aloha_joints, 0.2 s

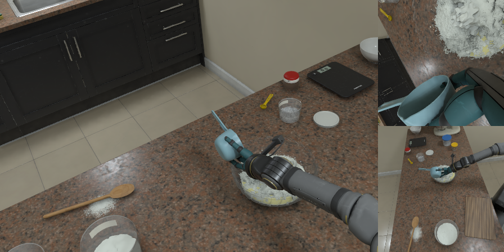R joints 116 50 72 90 111 -14 7, 366 -553 1085, 81 -56 15, -1 -27 -96, 74, tips 13 -4 105, 17 84 106, 3 81 105. Torso joints 530. Camera 186 222 1834, 27 -72 -63, -96 -25 -12
[2.032, 0.873, 1.253, 1.579, 1.941, -0.251, 0.126, 0.91, 0.013, -0.004, 0.105, 0.017, 0.084, 0.106, 0.003, 0.081, 0.105, 0.530]

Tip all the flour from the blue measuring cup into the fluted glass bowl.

[1.807, 0.697, 0.996, 1.572, 1.740, -0.193, 0.350, 0.72, 0.013, 0.017, 0.107, 0.017, 0.072, 0.108, 0.003, 0.070, 0.105, 0.530]
